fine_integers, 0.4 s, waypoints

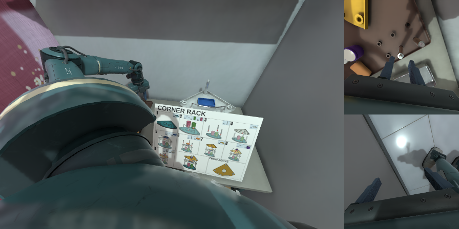R 32 -377 443, 1 -3 -100, -53 85 -3, 110. L 294 648 914, -1 0 -100, 100 -3 -1, 36. Base. Head 52 46. Camera 79 63 1385, 43 55 -72, 78 -62 0
3214,-37675,44322,-8593,30160,-485,11000,29448,64781,91422,-22462,-21905,50,3566,0,0,0,9014,8008

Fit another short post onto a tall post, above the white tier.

3220,-37672,44317,-8595,30167,-483,11000,28781,65465,86754,-22302,-22054,51,3566,8,1,-1,9011,8008
